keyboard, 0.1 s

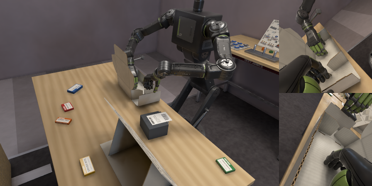R -22 712 1246, -1 100 -2, 28 -1 -96, 71, tips 14 2 124, 21 88 125, 4 87 125, -13 90 122, -28 91 108. L 99 609 1014, -3 100 5, 47 6 -88, 24, tips 15 -27 124, 21 -66 125, 4 -65 126, -12 -67 122, -27 -68 109. Base. Camera 729, 2 53 85, 100 -3 0

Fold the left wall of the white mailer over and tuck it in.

R> x3 L> a1 f9 x6 thumb 1 -5 -2 index 0 2 -1 middle 0 1 -1
